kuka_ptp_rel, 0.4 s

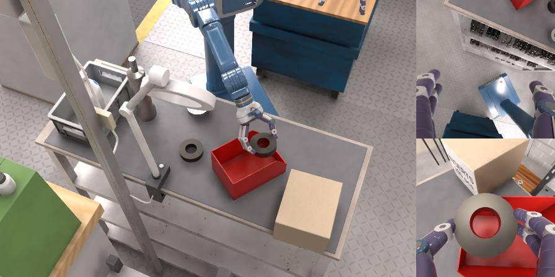R joints 121 2 40 14 -39 67, 865 -212 1182, 67 15 -73, 22 -98 1, 80, tips 0 -50 146, 12 48 147, -12 46 146. L joints 172 12 81 7 -77 58, 549 236 1358, 23 -31 -92, -49 -86 16, 126, tips 0 75 145, 12 -74 147, -12 -74 147. Torso joints 780. Camera 1619 -626 2531, -52 16 -84, 36 93 -5

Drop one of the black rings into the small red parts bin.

R: PTP_REL {A1 -2.89, A2 0.33, A3 4.52, A4 3.68, A5 7.07, A6 -4.88}
R: GRIP(65.5)
